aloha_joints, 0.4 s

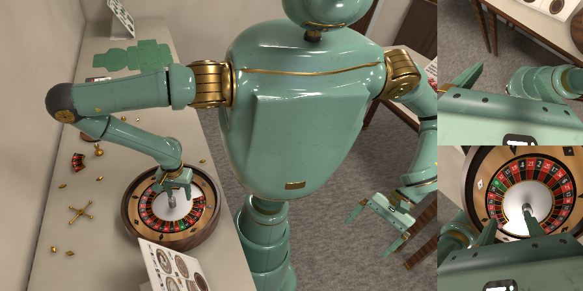R joints -52 91 -44 141 153 54 -75, 9 -332 970, 3 9 -100, -36 -93 -9, 57. L joints -18 59 -20 132 72 -56 -12, 267 194 1026, 27 -58 -77, -90 -43 0, 110. Torso joints 525. Base. Camera 600 -306 1754, -72 13 -68, 15 99 3
[-0.319, 1.022, -0.340, 2.312, 1.265, -0.969, -0.214, 1.00, -0.909, 1.589, -0.761, 2.468, 2.675, 0.946, -1.303, 0.52, 0.525, 0.000, 0.000, 0.000]

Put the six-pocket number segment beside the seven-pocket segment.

[-0.317, 1.015, -0.347, 2.300, 1.263, -0.966, -0.225, 1.00, -0.842, 1.917, -0.977, 2.405, 2.449, 0.755, -0.912, 0.52, 0.529, 0.000, 0.000, 0.000]
